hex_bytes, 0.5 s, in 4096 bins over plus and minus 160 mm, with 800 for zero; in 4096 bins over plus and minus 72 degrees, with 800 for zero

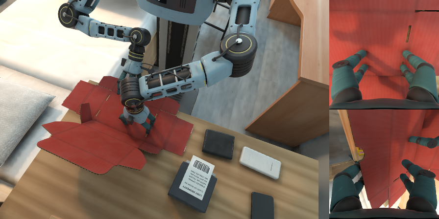R -127 687 443, -25 76 -59, -30 -64 -71, 75, tips 19 -46 131, 19 45 132, -19 46 131, -19 -45 131. L -74 682 291, 0 100 1, 92 0 -38, 76, tips 18 47 131, 19 -46 131, -19 -47 131, -19 46 131. Base. Camera 699, 4 89 46, 100 -4 0

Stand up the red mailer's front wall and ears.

7F09B16C68688048015928008167FF8007D18008007D080080082E7FF7FF7FC80080080080055680D7F87FA8008008008008227FC800800800800800800
